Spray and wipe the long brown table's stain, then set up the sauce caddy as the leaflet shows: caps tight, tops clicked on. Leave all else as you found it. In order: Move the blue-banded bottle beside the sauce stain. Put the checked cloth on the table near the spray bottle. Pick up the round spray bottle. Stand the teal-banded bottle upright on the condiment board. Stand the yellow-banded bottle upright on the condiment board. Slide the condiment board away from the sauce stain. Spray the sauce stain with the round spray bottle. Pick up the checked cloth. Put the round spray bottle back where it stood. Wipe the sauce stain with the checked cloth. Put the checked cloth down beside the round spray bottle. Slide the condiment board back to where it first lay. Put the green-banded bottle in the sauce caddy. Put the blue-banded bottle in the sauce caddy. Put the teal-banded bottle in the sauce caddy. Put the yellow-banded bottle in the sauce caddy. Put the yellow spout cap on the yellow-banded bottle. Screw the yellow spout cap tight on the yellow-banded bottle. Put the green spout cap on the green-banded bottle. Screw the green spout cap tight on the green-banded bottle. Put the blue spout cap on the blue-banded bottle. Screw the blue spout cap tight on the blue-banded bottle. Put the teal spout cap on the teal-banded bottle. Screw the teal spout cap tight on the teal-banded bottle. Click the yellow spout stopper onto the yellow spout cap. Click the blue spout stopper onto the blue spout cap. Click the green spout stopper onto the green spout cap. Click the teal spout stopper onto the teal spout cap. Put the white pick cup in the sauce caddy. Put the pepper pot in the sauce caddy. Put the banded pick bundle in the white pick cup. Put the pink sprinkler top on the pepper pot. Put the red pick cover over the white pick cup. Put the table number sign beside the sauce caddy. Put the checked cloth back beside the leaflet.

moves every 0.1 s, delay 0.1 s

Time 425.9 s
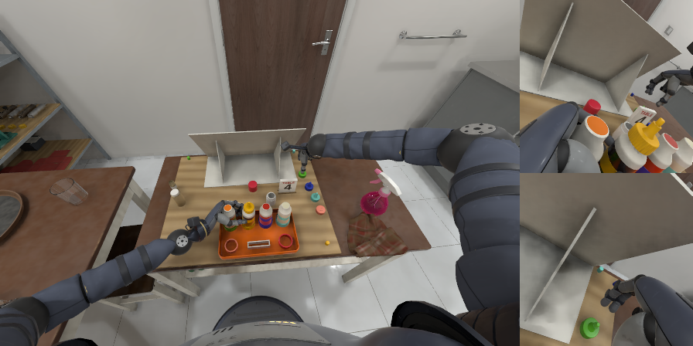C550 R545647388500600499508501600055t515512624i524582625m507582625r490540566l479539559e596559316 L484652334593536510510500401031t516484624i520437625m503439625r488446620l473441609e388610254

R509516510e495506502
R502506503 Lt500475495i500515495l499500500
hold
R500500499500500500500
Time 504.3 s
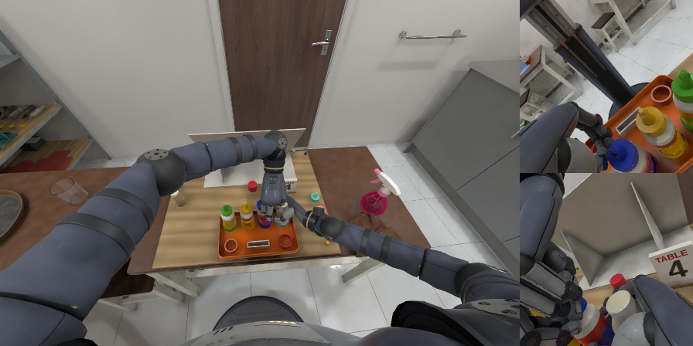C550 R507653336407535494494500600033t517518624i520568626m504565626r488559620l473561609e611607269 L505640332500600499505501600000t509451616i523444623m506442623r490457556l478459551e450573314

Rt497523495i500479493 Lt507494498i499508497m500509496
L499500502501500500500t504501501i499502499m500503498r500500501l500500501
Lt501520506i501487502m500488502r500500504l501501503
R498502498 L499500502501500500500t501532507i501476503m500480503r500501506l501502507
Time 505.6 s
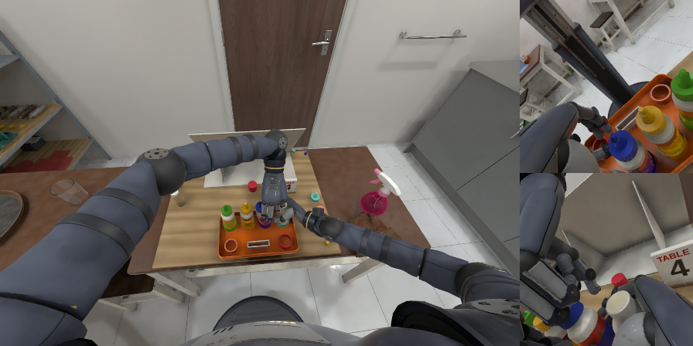C550 R506652335407535493493500600034t515516624i522565626m504564625r488559620l473561609e611607269 L505640333500600500504500600058t515490624i524417625m506417625r490459567l479460559e450572314

L499495500500469500500
L499495500500467500500
L499494501500467499500
L499494500499468499500
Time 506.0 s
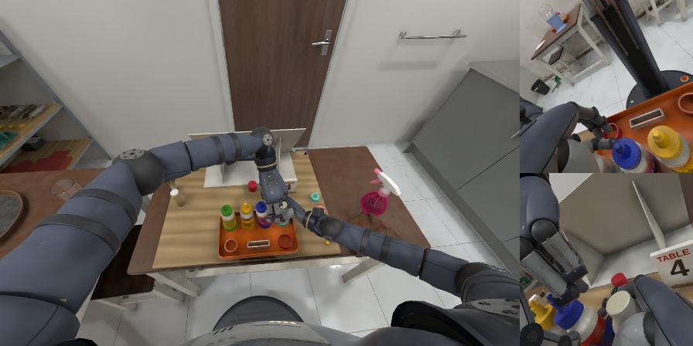C550 R506652335407535493493500600034t515516624i522565626m504564625r488559620l473561609e611607269 L505638333500600501460499592058t515490624i524417625m506417625r490459567l478461560e439573314

L499494500499468499500
L499494500500468500500
L499494501500468500500
L499494501500468499500
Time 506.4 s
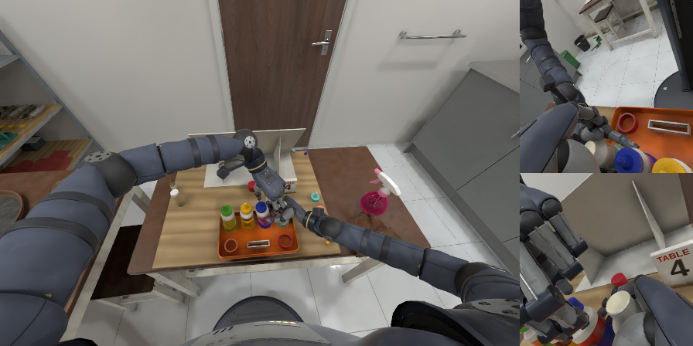C550 R506652335407535493493500600034t515516624i522565626m504564625r488559620l473561609e611607269 L505635333500600500422499563058t515490624i524417625m506417625r490459567l478461560e424573312

L499495500500468499500
L499494500500468500500
L500494500499468500500
L500494501499468499500
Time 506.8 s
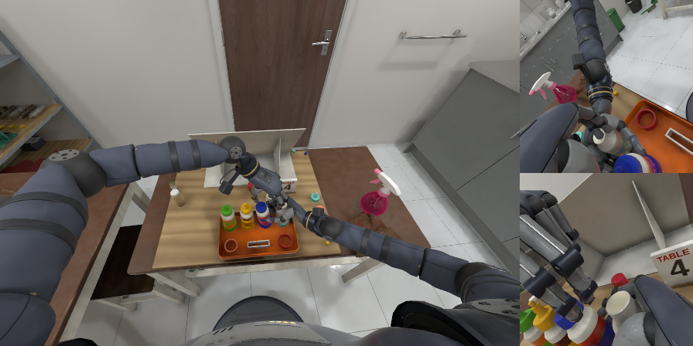C550 R506652335407535493493500600034t515516624i522565626m504564625r488559620l473561609e611607269 L505632333500600501402499520058t515490624i524417625m506417625r490459567l478461560e413569309

L500496500500477499500
L500498500500488499500
Rt499526494i498484494m500494498 L499500500500494500500
L499500501500495500500
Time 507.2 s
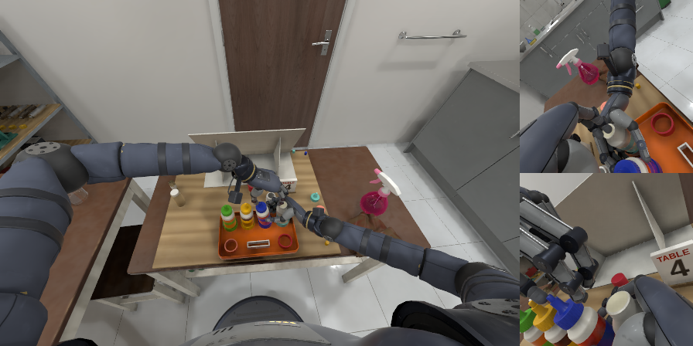C550 R506652335407535493493500600033t515516624i522565626m504564625r488559620l473561609e611607269 L505631333501600500400501491058t515490624i524417625m506417625r490459567l478461560e408564308

L499499500500495500500e499502499
L499499500500495500500e498505498
L502499499500496500500e499513497
L513497494500500499500e506544492
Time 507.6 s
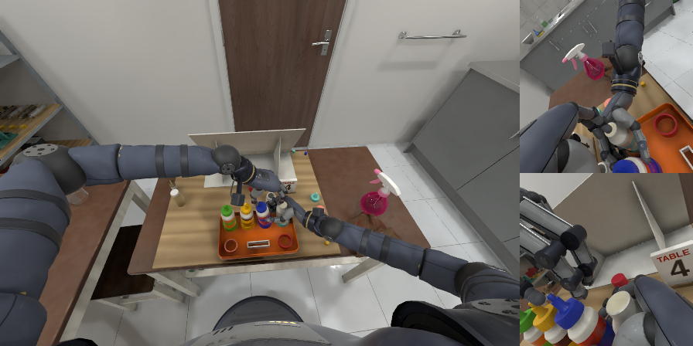C550 R506652335407535493493500600033t515516624i521565625m504564625r488559620l473561609e611607269 L505631333500600501401501484058t515490624i524417625m506417625r490459567l478461560e407564308

L514496494501501499500e510575480
L498499502500495500500e513589465
L484503508499490501500e510568465
L487504505499491501500e506534479
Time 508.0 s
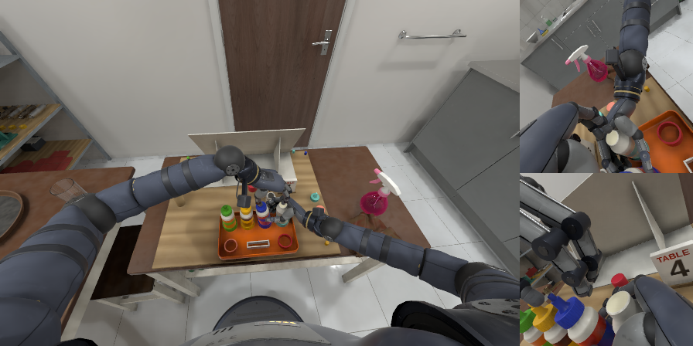C550 R506652335407535493493500600033t515516624i521565625m504564625r488559620l473561609e611607269 L507630332501600500402501479058t515490624i524417625m506417625r490459567l478461560e410591299

L496501502500494501500e503512492
L502499500501494501500e509516491
L502498500500489500500e529542474
L500496500500483500500e546556461
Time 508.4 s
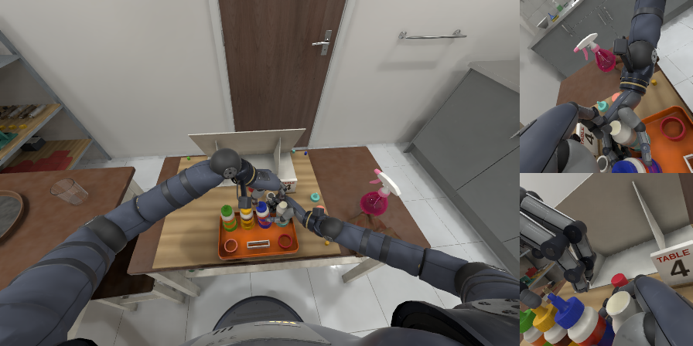C550 R506652335407535493493500600033t515516624i521565625m504564625r488559620l473561609e611607269 L506630333500600501405500469058t515490624i524417625m506417625r490459567l478461560e413602293

L499497500500480500500e555551458
L500496500500476501500e566541455
L498495500500472501500e573531453
L487489500500478501500e548516468
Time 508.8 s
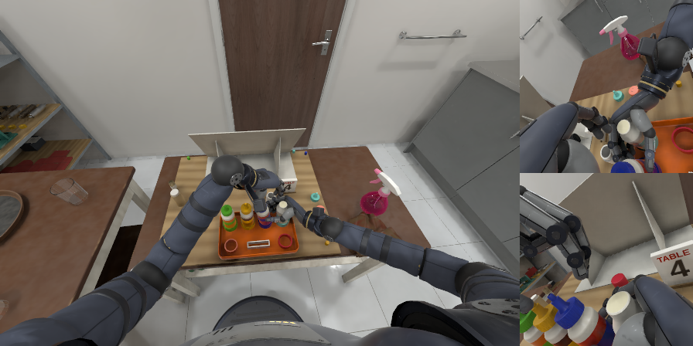C550 R506652335407535493493500600033t515516624i521565625m504564625r488559620l473561609e611607269 L505628333501600500420501440058t515490624i524417625m506417625r490459567l478461560e436623275

L473485501500487501500e512505489
L458491502500492501500
L448502502500493501500i500499500m500499500
L445508502500492500500
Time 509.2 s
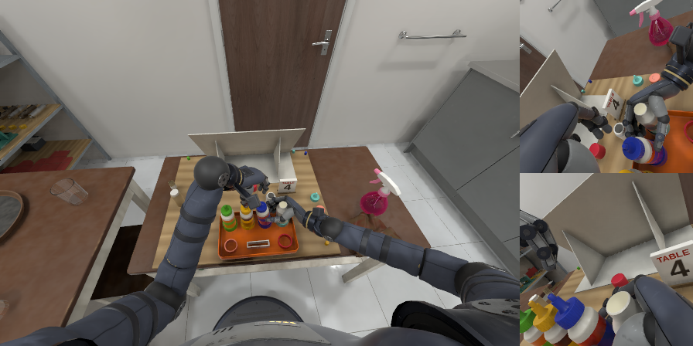C550 R506652335407535493493500600033t515516624i521565625m504564625r488559620l473561609e611607269 L492624333500600500434500425058t515490624i524417625m506417625r490459567l478461560e445628266

L445510502500491500500e462503484
L445510502500492500500e461501484
L444509502500492500500t500501500
L444509502500492500500
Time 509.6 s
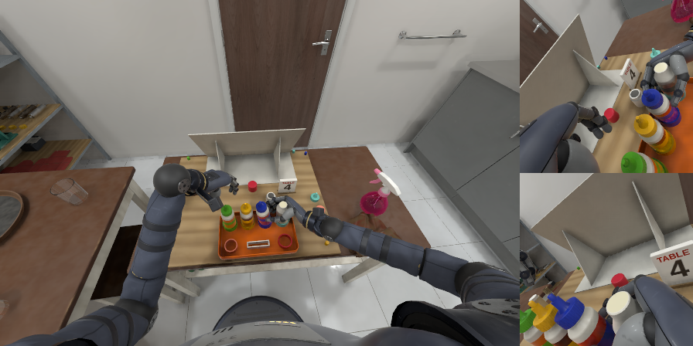C550 R506652335407535493493500600033t515516624i521565625m504564625r488559620l473561609e611607269 L469628334501600500444501417058t515490624i524416625m506416625r490459567l478461560e430629259

L445510502500491501500
L445510502500491501500
L445510502500492500500
L444510501500492500500
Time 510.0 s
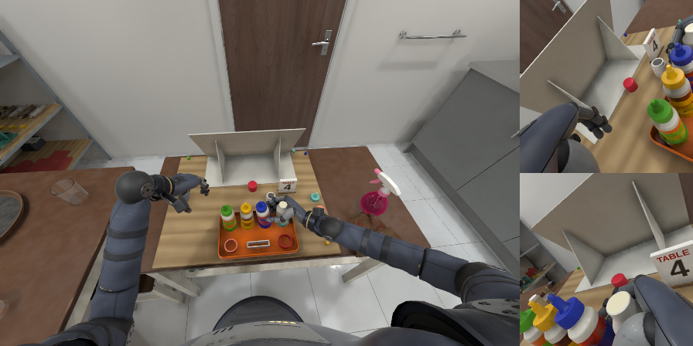C550 R506652335407535493493500600033t515516624i521565625m504564625r488559620l473561609e611607269 L448632334500600500453501412059t515490624i524416625m506416625r490459567l478461560e420629251

L444510501500491500500
L444509502500491501500
L447509502499492501500
L466506501500495500500
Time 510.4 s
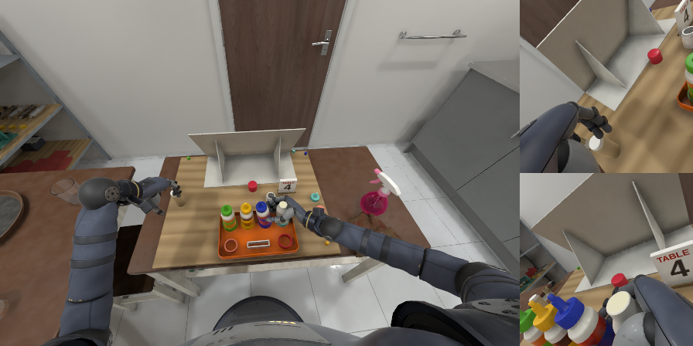C550 R506652335407535493493500600033t515516624i521565625m504564625r488559620l473561609e611607269 L421636335500600500466500406059t515490624i524416625m506416625r490459567l478461560e412627245

L487503500
hold
L500500501
hold
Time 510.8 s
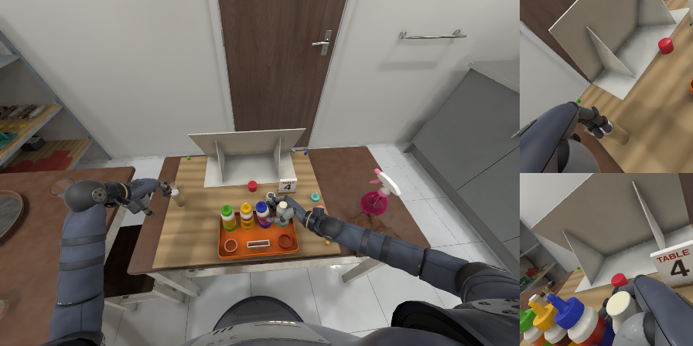C550 R506652335407535493493500600033t515516624i521565625m504564625r488559620l473561609e611607269 L415637334501600501469501405059t515490624i524416625m506416625r490459567l478461560e409627243

Rt499521496i500487496m500495498
Rt500508499i500495499m500498499
Rt500499500i500501500m500501500r500501500l500501500
Rt500498500i500502500m500502500r500502500l500502500
Rt499498500i500503500m500504500r500504500l500504500
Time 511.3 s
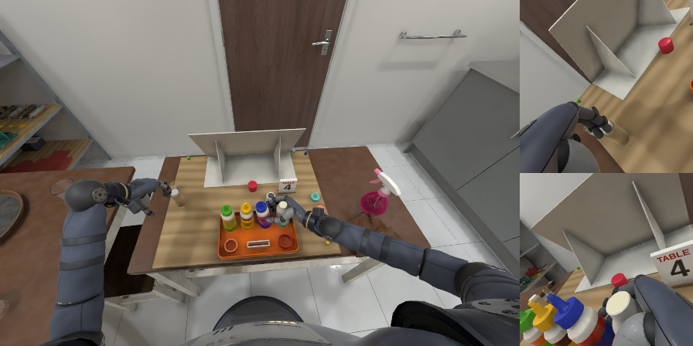C550 R506652335407535493493500600036t516514624i521566625m504564625r488560620l473562609e611607269 L415637334500600500469501405059t515490624i524416625m506416625r490459567l478461560e410626243

Rt499497500i500504500m500505500r500505500l500505500
Rt499492500i500514500m500515501r500514501l500516500
Rt500484500i500521500m500519501r500521502l498523500
Rt501479499i500524500m500524500r500525501l498527497
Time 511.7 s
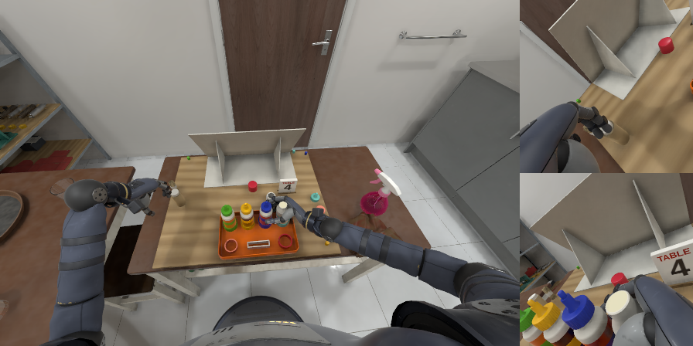C550 R506653335407535493493500600053t515508624i521576626m504576626r488571621l473574610e611607269 L415637334500600500469501405059t515490624i524416625m506416625r490459567l478461560e410626243

Rt501481498m500517500r500518501l500518496
Rt500487497r500514499
hold
Rt500499500
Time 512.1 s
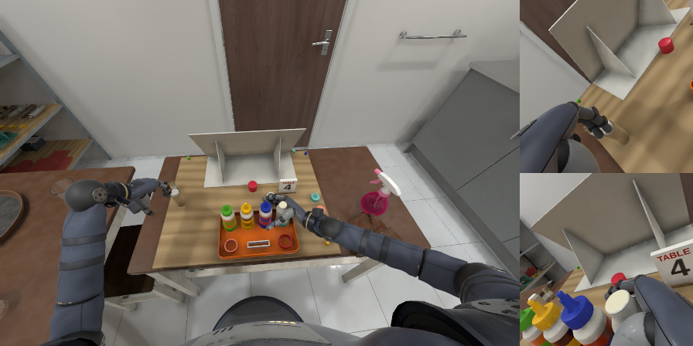C550 R506653335407535493493500600096t515485622i521596626m504596626r488595622l472597606e611607269 L415637334500600501469501405059t515490624i524416625m506416625r490459567l478461560e410626243

Rt500502501
Rt500504502
Rt499505502
Rt499506502
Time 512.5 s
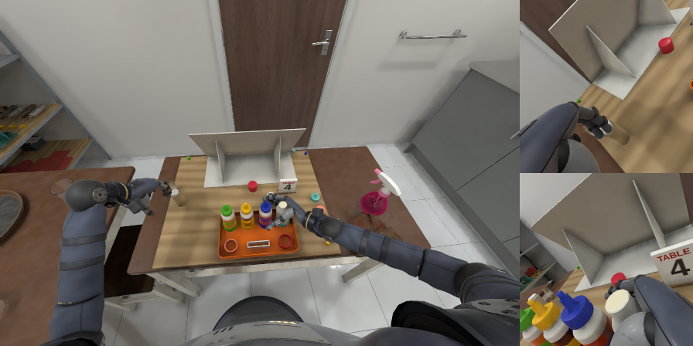C550 R506653335407535493493500600095t515486623i521596626m504596626r488597621l472597606e611607269 L415637334500600500469501405059t515490624i524416625m506416625r490459567l478461560e410626243

Rt499506502
Rt500505501
Rt500504501
hold
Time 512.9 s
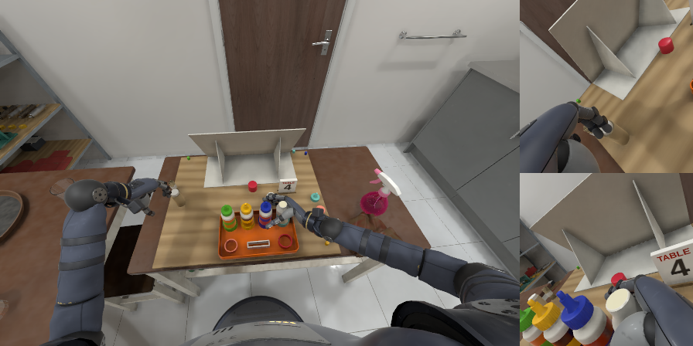C550 R506653335407535494493500600090t515491624i521596626m504596626r488597621l472597606e611607269 L415637334500600500469501405059t515490624i524416625m506416625r490459567l478461560e410626243

Rt499504501
Rt499502500
hold
hold
hold
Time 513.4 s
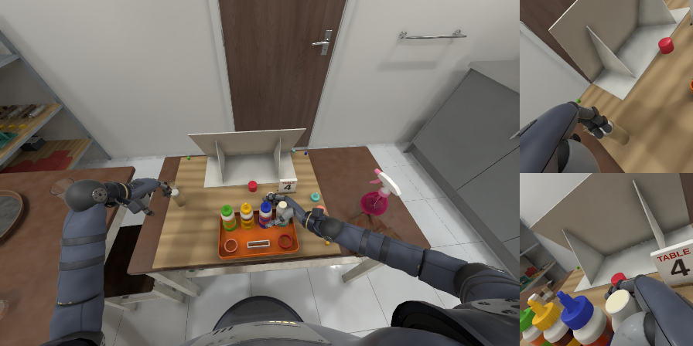C550 R506653335407536494493500600086t515495625i521596626m504596626r488597621l472597606e611607269 L415637334500600500469501405059t515490624i524416625m506416625r490459567l478461560e410626243

hold
Rt500499500
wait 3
Rt500500499
R502500500
R516498501
R532496502t500499500
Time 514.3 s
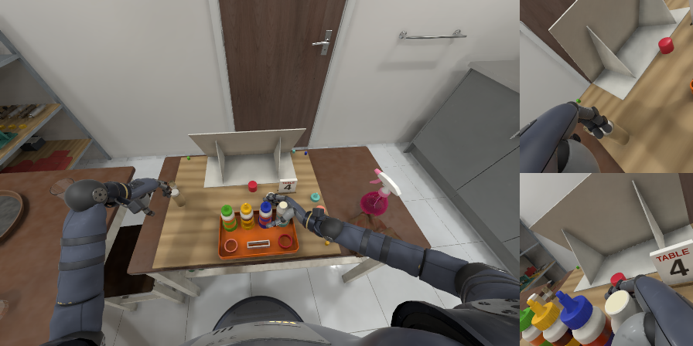C550 R507653335407536493493500600087t515494624i521596626m504596626r488597621l472597606e611607269 L415637334500600500469501405059t515490624i524416625m506416625r490459567l478461560e410627243

R541495503t500500501
R542495503499500500500t500503501
R540493503497500496500
R536491503495501492500
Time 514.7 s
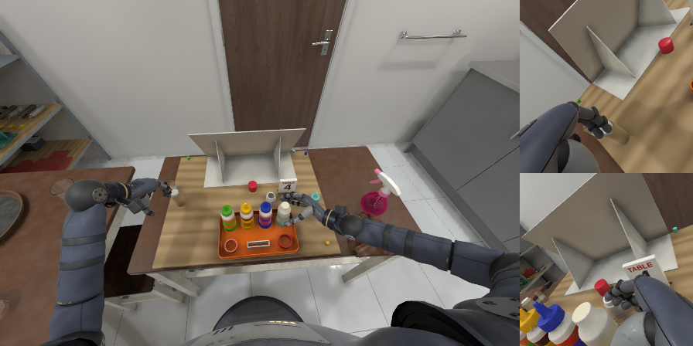C550 R524651336407536493493501600086t515495625i521596626m504596626r488597621l472597606e620596270 L415637334500600500469501405059t515490624i524416625m506416625r490459567l478461560e410627243

R526490502492501488500
R517491501491501487500
R510491502491501486500
R507492501490501485500
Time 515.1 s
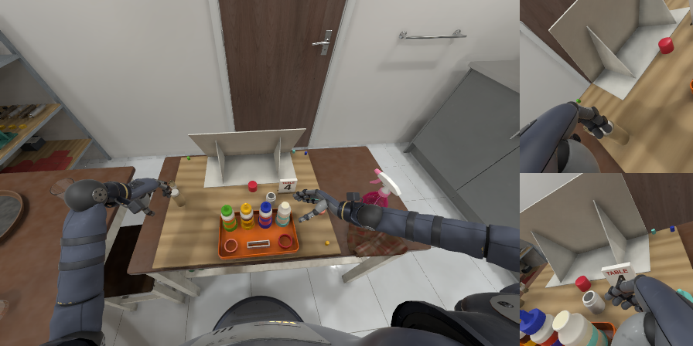C550 R535648337414551490497514599085t515497625i521596626m504596626r488597621l472597606e627581272 L415637334500600501469501405059t515490624i524416625m506416625r490459567l478461560e410626243

R506491502490501485500
R507491502492501486500t500502500i500499500m500499500r500498500l500499500
R507489505498495488500t500505501i500498501
R507488509505489489500t500502500i500498500m500498500r500497500l500498501
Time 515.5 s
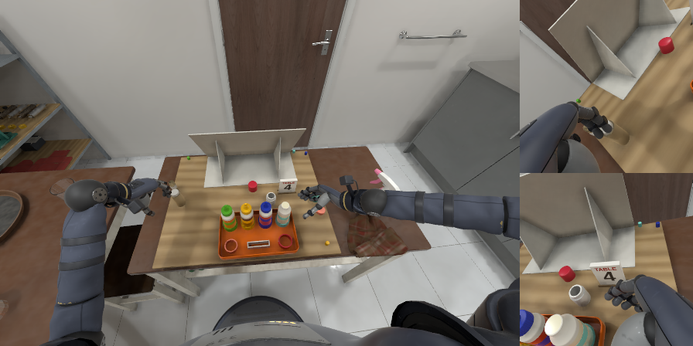C550 R538644337426566484502526597083t515498625i521596626m504596626r488596621l472596606e628566280 L415637334500600500469501405059t515490624i524416625m506416625r490459567l478461560e410626243

R509492514509484488500t500503500m500500499
R510501516511482487500t500510501i500495501m500498500r499496500l500497502
R510505518512481487500t500502500i500497500m500496500
R510507515511482487500t500499500i500501500m500499500r500496500l500497501
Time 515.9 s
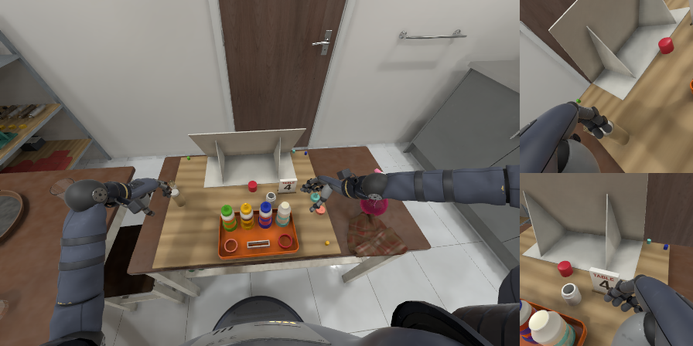C550 R543643343444580479483514598073t515505626i521592626m504594625r487593621l472594608e624553290 L415637334500600501469501405059t515490624i524416625m506416625r490459567l478461560e410626243

R509504512509486490500t500506500i500498500m500498500e485483518 Le500500500
R505503507506491493500t500500499i500499499m500496500r500498500l500498501e494496507
R504503505504493495500i500499499e501506499 Le500500499
R504503504504493496500t500498499i500499499e505513493
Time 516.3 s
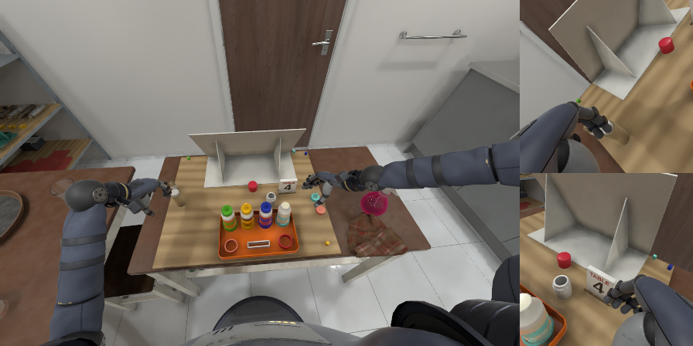C550 R546645348459589480467506594069t515506625i521590626m504590625r487590621l472591608e618546298 L415637334500600501469501405059t515490624i524416625m506416625r490459567l478461560e410627243

R505503504503494496500t500507500i500497500m500498500
R504502506504494496500t500500499i500499500m500499500r500499500l500499500
R505504508506490493500t500502500i500498500m500499500r500497500l500498500e503513496 Le499500500
R508506512509484489500t500508500i500494500m500496500r500495500l500497500e503518496 Le499500500
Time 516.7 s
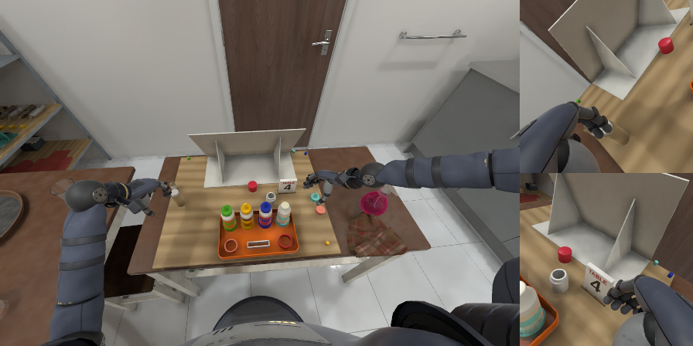C550 R548647350467592481458503591066t515508624i521588625m504588626r487589621l473590609e619550296 L415637334500600500469501405059t515490624i524416625m506416625r490459567l478461560e410626243

R511508514511482487500t500502500i500496500e502519496
R512508515512481487500t500507500i500496500r500496500l500496500e499514500
R512508515513481487500t500499500i500499500r500499500l500498500
R510508515512481487500t500503500i500498500m500499500r500498500l500498500
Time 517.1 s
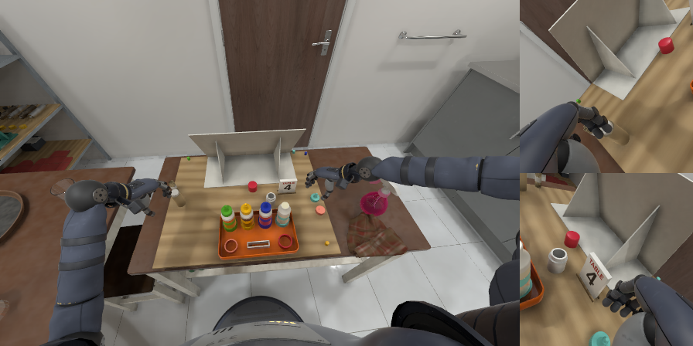C550 R554650356488599490435500576056t515513624i521583625m504584626r487584621l473585609e620557295 L415637334500600500469501405059t515490624i524416625m506416625r490459567l478461560e409626243

R507505510509487491500t500498500m500498500
R503503504504494496500 L500500500
hold
hold
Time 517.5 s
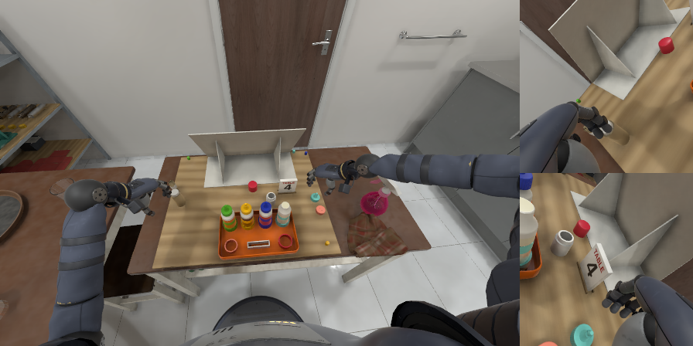C550 R557652360500600500424500565055t515512624i521582625m504582626r487582621l473584609e619559297 L415637334500600500469501405059t515490624i524416625m506416625r490459567l478461560e410626243

hold
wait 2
Rt500496501i501505501m500502500r500497500
Rt500488501i502513501m500509501r501480493l501489500
Rt500481499i502516500m501517500r501464475l504469491
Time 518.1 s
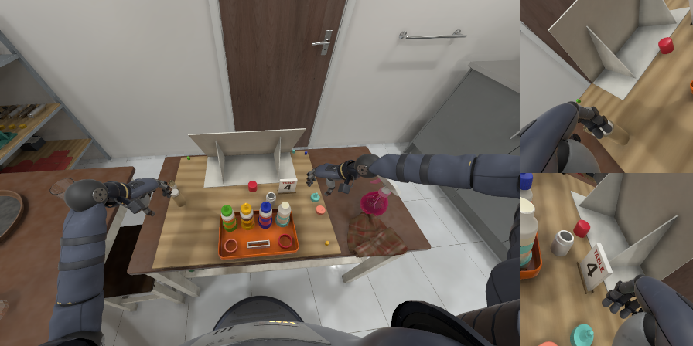C550 R557652360500600500424500565060t515509625i521585626m504583626r487580621l473584609e619559297 L415637334500600500469501405059t515490624i524416625m506416625r490459567l478461560e409626243

Rt500481498i502515499m502520500r502465456l506456468
Rm502515499r499479458l504469455
Ri501506498l501488465
Ri500503499r501499492l500500485
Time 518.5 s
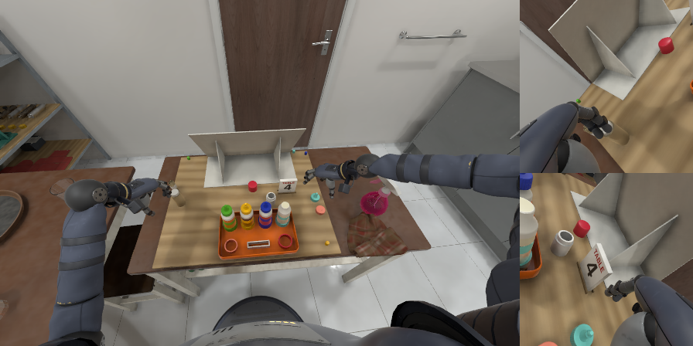C550 R557652360500600500424500565096t515488623i524603625m506605626r489540574l478538570e619559297 L415637334500600500469501405059t515490624i524416625m506416625r490459567l478461560e410626243

Rr501500498l501500497
Rr501500498l501500498
hold
Rr500500498
Rr500500498l500500498
hold
Rr500501499
Rr500501499l500501499
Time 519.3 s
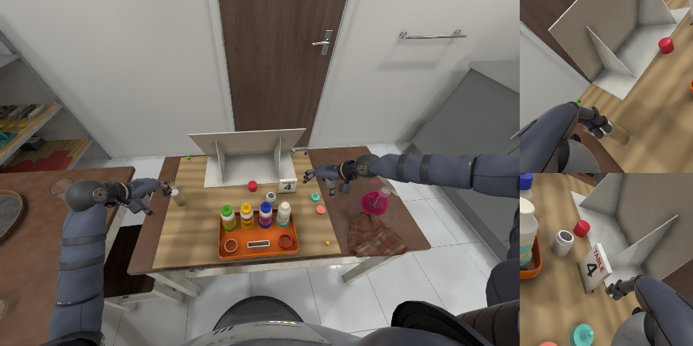C550 R557652360500600500424500565096t515488623i524606624m506606625r490540566l479539559e619559297 L415637334500600500469501405059t515490624i524416625m506416625r490459567l478461560e410626243

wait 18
R502510500t500509501i500493501m500496500
R503521500500501500500t500517501i500485501m500488500
R502526500t500515501i500486501m500488500
R500524500t500513500i500489500m500488500
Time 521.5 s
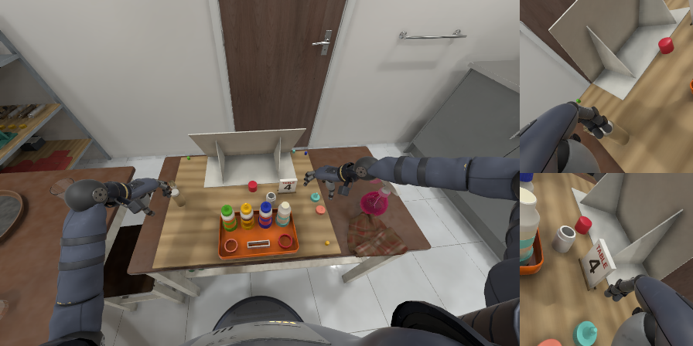C550 R557657360500600500425500566087t515497624i523597626m506601625r490540566l478539559e618561298 L415637335500600501469501405059t515490624i524416625m506416625r490459567l478461560e410626243

R500523500t500507500i500490500m500488500
R501522500t500506500i500496500m500489500
R500514500i500496500m500495500
Rt500502500i500499500m500500499
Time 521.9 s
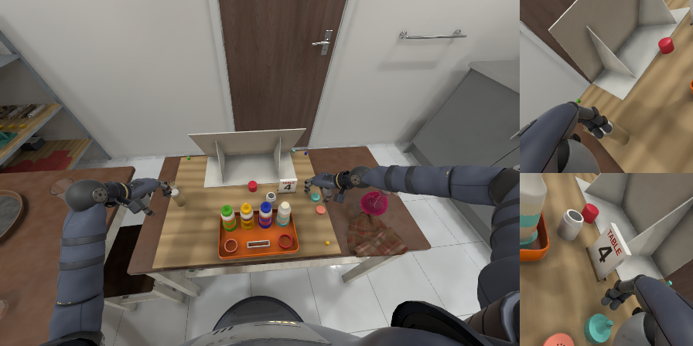C550 R557667360500600500425500566060t515509624i523584626m506585625r490540566l478539559e615568299 L415637334500600500469501405059t515490624i524416625m506416625r490459567l478461560e410626243

Rt500509500i500496500m500498500r500500499l500500499
Rt500504500i500495500m500495500r499500500l501500500
Rt500504500r500500501
Rt500503500i500495500m500495500r500500501l500500501
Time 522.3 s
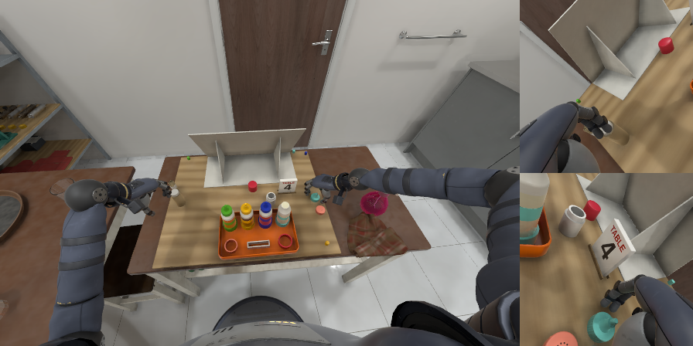C550 R557668360500600500425500566050t515516624i523580626m506582625r490540566l479539559e615568299 L415637334500600500469501405059t515490624i524416625m506416625r490459567l478461560e410626243

Ri500495500m500495500
Rt500503500i500494500m500495500
R500499500t500504500i500494500m500495500
Rt500504500i500494500m500495500
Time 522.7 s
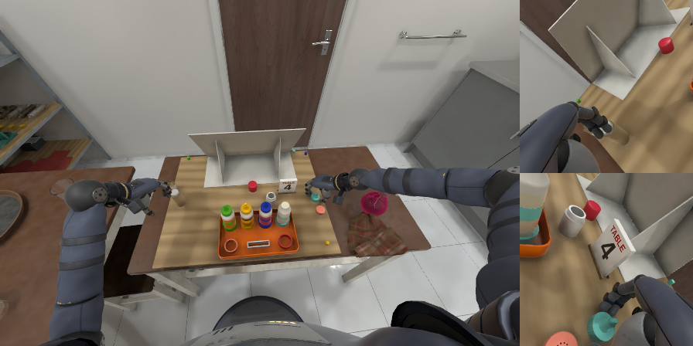C550 R557668360500600500425500566041t515519624i523574626m506575625r490540567l478539560e615568299 L415637334500600500469501405059t515490624i524416625m506416625r490459567l478461560e410626243

Rt500504500i500494500m500495500
Rt500504500i500494500m500495500
Rt500499500i500499500m500495500
Rm500495500
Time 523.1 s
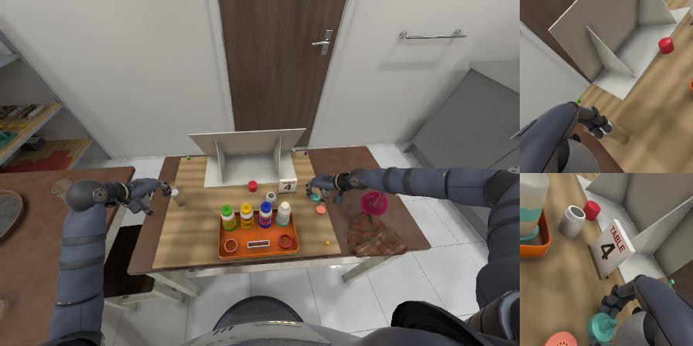C550 R557668360500600500425500566032t515522625i524568626m506569625r490540567l478539560e615568299 L415637334500600500469501405059t515490624i524416625m506416625r490459567l478461560e410626243

Rt500507499i500495499m500498499r500500499
Rt501517497i499491498m500496498r500500497l501500498
Rt501519496i499491498m500496498
Rm500494498r500500497l501500497
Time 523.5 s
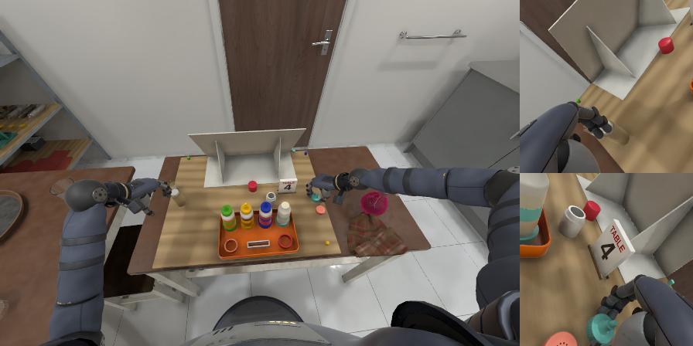C550 R557668360500600500425500566030t515522625i524566626m506567625r490540565l478539559e615568299 L415637334500600500469501405059t515490624i524416625m506416625r490459567l478461560e410626243

Rt502517496i499490497m500492497r500500497
Ri499489497r500500497l501500498
Rt502518496r500500497l501500498
Rr500500497l500500498
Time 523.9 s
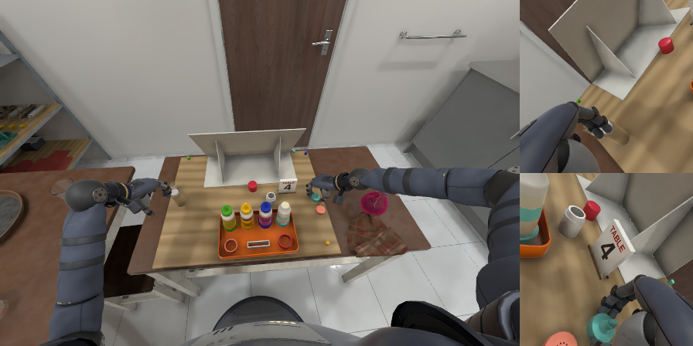C550 R557668360500600500425500566028t515523624i524566626m507567625r490540562l479539556e615568299 L415637334500600500469501405059t515490624i524416625m506416625r490459567l478461560e410626243

R501500500t502519495l500500498
Ri498489497r500501497l500500498
Rt503520495m499492497l500501498
Rm499491497l500501498
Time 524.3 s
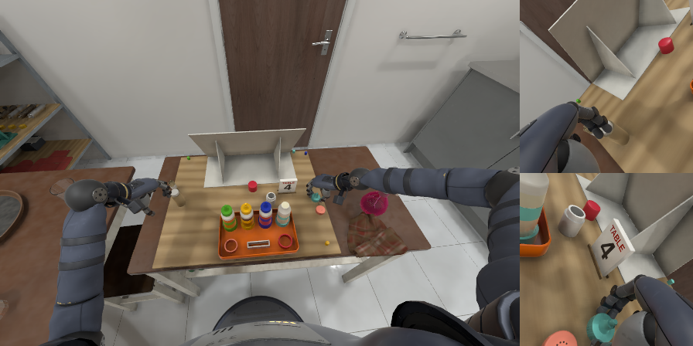C550 R558668360500600500425500566028t515523624i525566626m507567625r490540558l479540553e615568299 L415637334500600500469501405059t515490624i524416625m506416625r490459567l478461560e410626243

Ri498488497r500501499
Rt503521494l500501499
R498491498r499501499
R494476495t503522494r499501499l500501499
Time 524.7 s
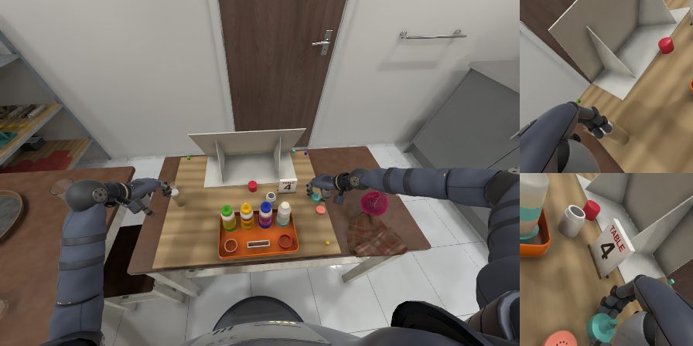C550 R558668360500600500425500566028t515524624i524566626m506567625r490541557l478541551e615568299 L415637334500600500469501405059t515490624i524416625m506416625r490459567l478461560e410626243

R487465491500499500500i497487496m500491497r499501499e509478495
R477465485t502522494m500490497r500502499e507481496
R470467480500499500500e505488496
R467469478500498500500
